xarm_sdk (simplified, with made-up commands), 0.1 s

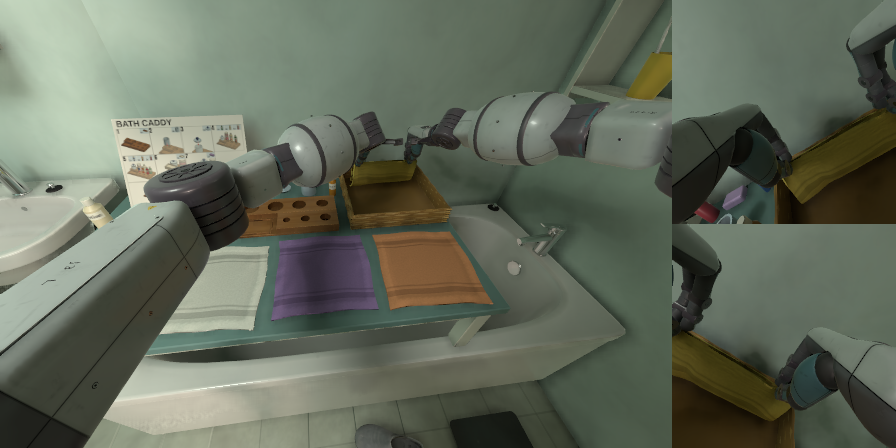R 1052 -368 120, 34 0 -94, 94 1 34, 0, tips 22 46 154, 29 64 155, 7 61 154. L 1048 -171 121, 34 0 -94, -94 -1 -34, 0, tips 21 -47 153, 28 -66 155, 6 -64 154. Base. Head -6 41. Camera 239 -8 528, 75 -7 -66, -10 -100 0
right.set_servo_cartesian([1051.9, -367.9, 120.1, 159.8, 0.2, 90.7])
right.set_gripper_position(0)
right.move_thumb(21.7, 45.9, 153.6)
right.move_index(29.5, 63.8, 155.3)
right.move_middle(6.5, 61.4, 154.2)
left.set_servo_cartesian([1048.5, -171.2, 120.7, -159.8, -0.3, -89.3])
left.set_gripper_position(0)
left.move_thumb(21.1, -46.5, 152.8)
left.move_index(27.8, -65.7, 154.9)
left.move_middle(6.0, -63.9, 154.0)
base.move(0.0, 0.0, 0.0)
head.move(-5.7, 41.4)

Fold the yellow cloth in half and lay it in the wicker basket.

right.set_servo_cartesian([1036.3, -368.4, 114.3, 157.9, 0.4, 90.7])
right.move_thumb(25.6, 81.2, 138.4)
right.move_index(28.5, 38.3, 143.2)
right.move_middle(6.6, 51.9, 148.3)
left.set_servo_cartesian([1033.8, -171.6, 115.8, -158.3, 0.1, -89.3])
left.move_thumb(25.5, -78.7, 138.2)
left.move_index(29.0, -41.6, 143.8)
left.move_middle(6.8, -54.2, 148.6)
base.move(0.0, -0.1, 0.0)
